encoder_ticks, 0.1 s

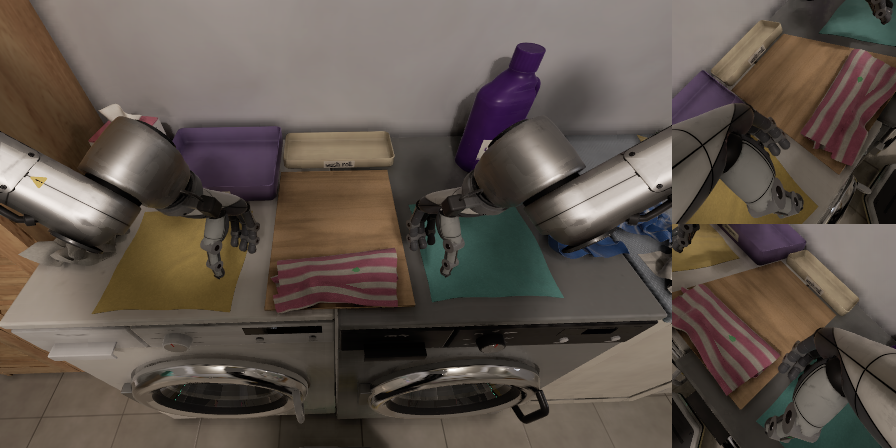R joints 118 65 -140 144 43 -34 101, 453 -160 103, -29 0 -96, 90 34 -28, 59, tips 12 13 134, 25 89 135, 6 89 135, -11 89 131. L joints 119 66 -142 144 44 -33 99, 451 171 101, -31 1 -95, -89 34 29, 59, tips 12 -14 135, 25 -88 136, 6 -88 135, -11 -89 131. Torso joints 705. Base. Head 0 49. Camera 133 0 551, 66 0 -75, 0 -100 0
3391,2786,457,3687,2538,1656,3201,59,12,13,134,25,89,135,6,89,135,-11,89,131,3398,2797,437,3688,2549,1668,3174,59,12,-14,135,25,-88,136,6,-88,135,-11,-89,131,705,0,0,2048,2048,2603

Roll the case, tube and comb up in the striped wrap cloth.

3389,2782,460,3688,2537,1653,3207,59,12,14,134,25,88,135,6,88,135,-11,88,131,3400,2797,436,3687,2551,1668,3173,59,12,-13,134,25,-89,136,6,-89,135,-11,-89,131,705,0,0,2048,2048,2603
